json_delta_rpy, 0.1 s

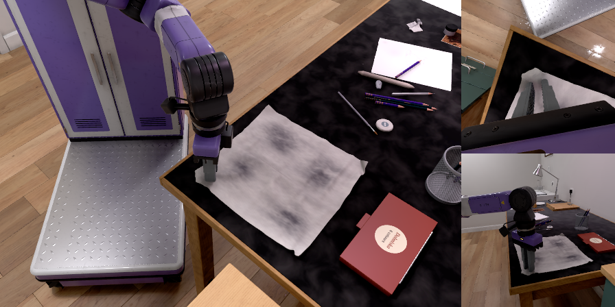R 409 371 763, 0 0 -100, -99 15 0, 16. Camera 920 382 1436, -64 4 -77, 5 100 1

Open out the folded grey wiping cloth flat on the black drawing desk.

{"arm": {"grip": 0.07}}
